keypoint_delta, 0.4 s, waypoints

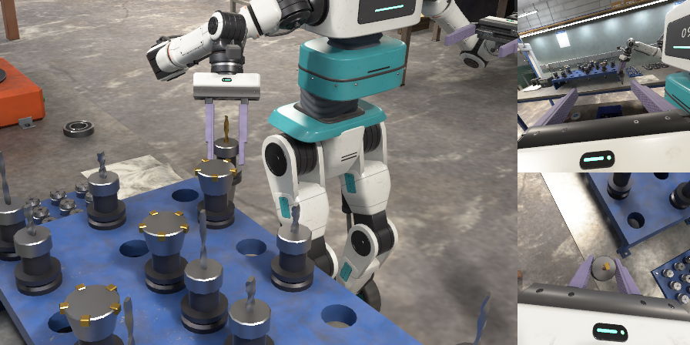R -51 555 1126, 1 88 -48, -100 0 -3, 48. L 515 411 1459, -73 7 -68, -68 3 73, 128. Camera 696, 1 46 89, 100 -2 0

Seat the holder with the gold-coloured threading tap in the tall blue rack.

R498426495489499497509499498 L501500501499500500499499500
